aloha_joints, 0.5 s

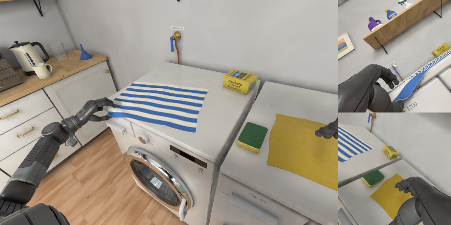R joints 112 47 -80 124 -104 71 -115, 459 -71 144, 2 20 -98, 94 34 9, 96, tips 15 -13 123, 21 106 124, 4 106 126, -13 107 121, -28 101 104. L joints 164 129 -136 75 149 -50 -93, 426 631 1, 83 -17 -53, -52 10 -85, 35, tips 15 -22 124, 24 -72 125, 6 -71 125, -10 -40 66, -22 -39 60. Torso joints 183. Head 36 32. Camera 147 55 426, 59 50 -63, 58 -81 -10
[2.863, 2.249, -2.379, 1.301, 2.608, -0.879, -1.616, 0.36, 0.015, -0.022, 0.124, 0.024, -0.072, 0.125, 0.006, -0.071, 0.125, -0.010, -0.040, 0.066, -0.022, -0.039, 0.060, 1.962, 0.816, -1.403, 2.158, -1.811, 1.243, -2.013, 1.00, 0.015, -0.013, 0.123, 0.021, 0.106, 0.124, 0.004, 0.106, 0.126, -0.013, 0.107, 0.121, -0.028, 0.101, 0.104, 0.183, 0.634, 0.552]

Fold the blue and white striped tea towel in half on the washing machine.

[2.807, 2.253, -2.318, 1.341, 2.605, -0.880, -1.584, 0.20, 0.015, -0.029, 0.124, 0.024, -0.064, 0.125, 0.006, -0.062, 0.125, -0.010, -0.040, 0.066, -0.021, -0.039, 0.060, 1.962, 0.816, -1.403, 2.158, -1.812, 1.243, -2.013, 1.00, 0.015, -0.013, 0.123, 0.021, 0.106, 0.125, 0.004, 0.106, 0.125, -0.012, 0.107, 0.121, -0.028, 0.104, 0.102, 0.183, 0.632, 0.552]
